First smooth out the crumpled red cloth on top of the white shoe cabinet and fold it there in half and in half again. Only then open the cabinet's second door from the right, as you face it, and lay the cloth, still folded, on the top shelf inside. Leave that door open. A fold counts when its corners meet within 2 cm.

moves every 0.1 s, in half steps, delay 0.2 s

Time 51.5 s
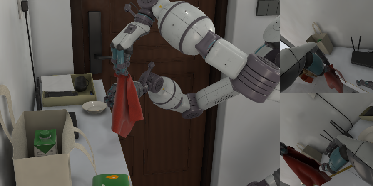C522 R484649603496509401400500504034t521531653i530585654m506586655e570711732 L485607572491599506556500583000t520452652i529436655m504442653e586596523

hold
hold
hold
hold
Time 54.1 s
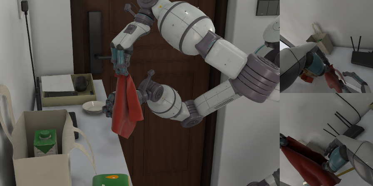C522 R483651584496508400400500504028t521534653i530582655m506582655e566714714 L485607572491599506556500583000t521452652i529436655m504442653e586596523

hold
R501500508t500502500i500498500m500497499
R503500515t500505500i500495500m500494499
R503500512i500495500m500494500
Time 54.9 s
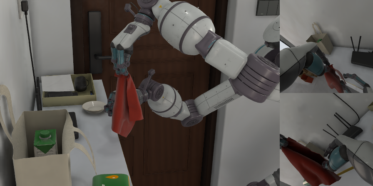C522 R483651586496508400400500504018t521539653i530577655m506576655e567714716 L485607572491599506556500583000t521452652i529436655m504442653e586596523

Rt500504500i500494500m500495500
Rt500504500i500494500m500495500
Rt500504500i500494500m500495500
Rt500504500i500494500m500495500
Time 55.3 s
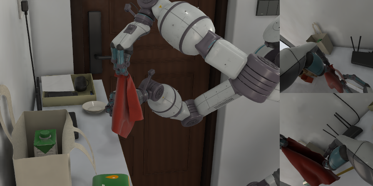C522 R483651586496508400400500504007t521543653i530571655m506570655e567714716 L485607572491599506556500583000t521452652i529436655m504442653e586596523

Rt500504500i500494499m500495500
Rt500504500i500495499m500495500
Rt500505500
Rt500506500
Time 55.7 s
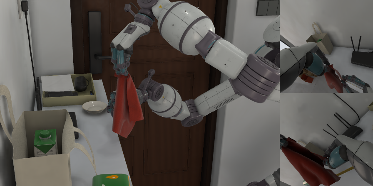C522 R483651586496508400400500504000t521546653i530565655m506564655e567714716 L485607572491599506556500583000t521452652i529436655m504442653e586596523

Rt500505498i500494498m500498499
Rt502519494i499485495m501494497
Rt503531487i498477490m501490494
Rt505537484i498474488m501489494
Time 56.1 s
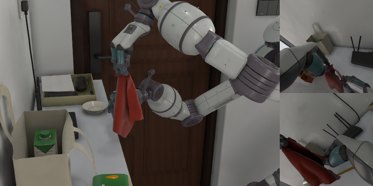C522 R483651586496508400400500504000t521547654i530565656m506561655e567714716 L485607572491599506556500583000t521452652i529436655m504442653e586596523

hold
Rt505535484
hold
hold
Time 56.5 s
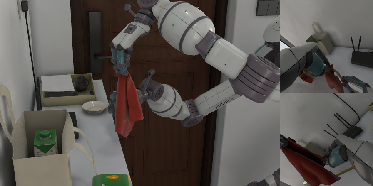C522 R483651586496508400400500504000t521549654i531563655m505559654e567714716 L485607572491599506556500583000t521452652i529436655m504442653e586596523

hold
hold
hold
hold
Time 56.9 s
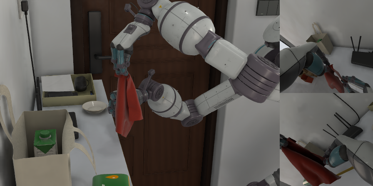C522 R483651586496508400400500504000t520549654i530563655m504559654e567714716 L485607572491599506556500583000t521452652i529436655m504442653e586596523

hold
hold
hold
hold
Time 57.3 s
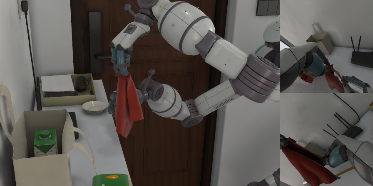C522 R483651586496508400400500504000t520549654i530563655m504559654e567714716 L485607572491599506556500583000t521452652i529436655m504442653e586596523

hold
hold
hold
hold
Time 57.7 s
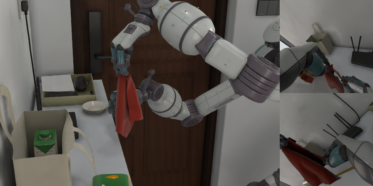C522 R483651586496508400400500504000t520549654i530563655m504559654e567714716 L485607572491599506556500583000t521452652i529436655m504442653e586596523

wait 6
R502496501506498499500 L502500497502498501500
R502490501510498500500 L505500491503496502500
R502478501517496501500 L508502483505492506500e515496481
R503472500523496500500 L511502476508488509500e524492473
R502462501530494500500 L513500470510484510500e529490469
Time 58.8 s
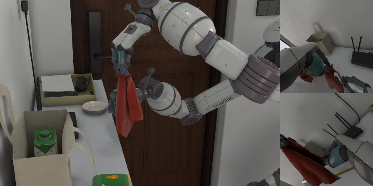C522 R483650586497512401400499503000t520549654i530563655m504559654e565712717 L485607572490599507555500584000t521452652i529436655m504442653e587596522

R503458500536492500500 L514504468511482511500e526502467
R502454501536492500500 L514504465511482511500e524510466
R504458501537492501500 L514504465511482511500
R503458500537492501500 L516502467511482511500
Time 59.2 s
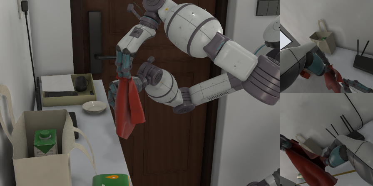C522 R484643586501532405400499499000t520550653i530563655m504559654e556696720 L488608566481597512545498589000t521452652i529436655m504442653e592595515

R503456500537492501500 L516504467510482513500
R504460495537492501500 L514508465511482516500
R503464492537492501500 L514512465511482519500
R503470487536492503500 L513516464511480521500
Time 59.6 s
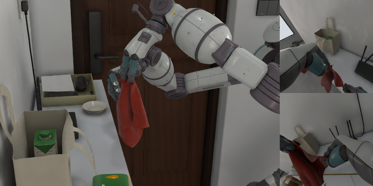C522 R485636587506556417400499492000t520550653i530563655m504559654e547675719 L491608559470594517533494594000t521452652i529436655m504442653e597599508

R503474482535492504500 L511522466509480525500e535526459
R503476480534492506500 L511526466508480526500
R503478480534492506500e486434453 L511526466508480529500
R503480477534492506500 L511526466508480529500
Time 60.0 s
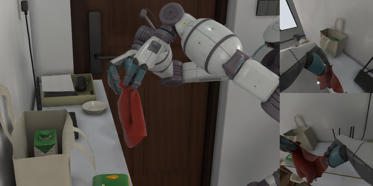C522 R486630585509576436401500486000t520550653i530563655m504559654e541657713 L493612551452586518520491598000t521452652i529436655m504442653e604605499

R504480475534492506500 L511528466508480529500
R503480477532492507500 L511528466508480529500
R504480478532490507500 L510528467508482529500
R503482480531492506500 L509524472508484526500
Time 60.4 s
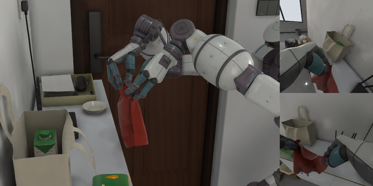C522 R486626581508590457402499480000t520550653i530563655m504559654e538642702 L494617544432572513508489599000t520452652i529436655m504442653e611612491

R503486482526494505500 L507522475506484522500
R503492487518496503500 L503516482503488515500
R499494494510498503500 L502510491503494510500
L501504498502498504500
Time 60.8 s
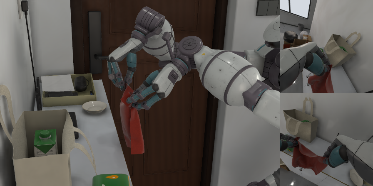C522 R487623578506597478403500474000t520550653i530563655m504559654e538629692 L496621537418557507498484599000t521452652i529436655m504442653e616620486

R500498500 L501502498502498501500
R500500500500500500500
L500500500
hold
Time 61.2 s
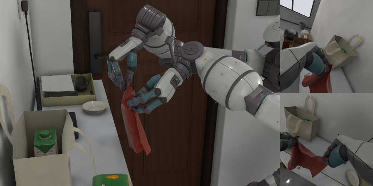C522 R487622577505598483404500473000t520550653i530563655m504559654e539627690 L496622536415552505495482598000t520452652i529436655m504442653e618622485

R500500500
hold
hold
hold
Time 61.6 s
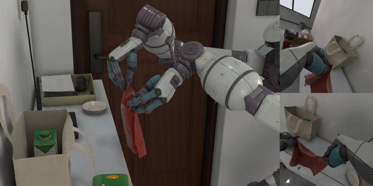C522 R487622577505598483404500473000t520550653i530563655m504559654e539626690 L496622536415553505495482598000t520452652i529436655m504442653e618621485

hold
hold
hold
hold
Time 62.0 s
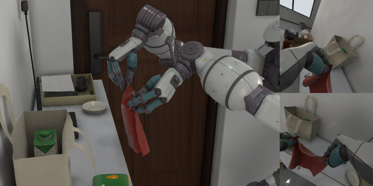C522 R487622577505598483404500473000t520550653i530563655m504559654e539627690 L496622536415553505495482598000t520452652i529436655m504442653e618621485

hold
hold
hold
hold
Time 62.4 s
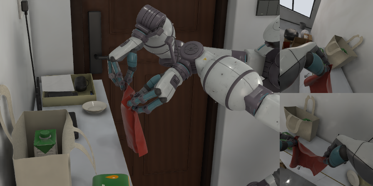C522 R487622577505598483404500473000t520550653i530563655m504559654e539627690 L496622536415553505495482598000t520452652i529436655m504442653e618621485

hold
hold
hold
hold
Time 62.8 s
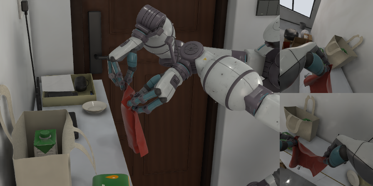C522 R487622577505598483404500473000t520550653i530563655m504559654e539627690 L496622536415553505495482598000t520452652i529436655m504442653e618621485

hold
hold
hold
hold
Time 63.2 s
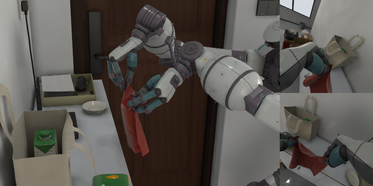C522 R487622577505598483404500473000t520550653i530563655m504559654e539627690 L496622536415553505495482598000t520452652i529436655m504442653e618621485

hold
hold
hold
hold
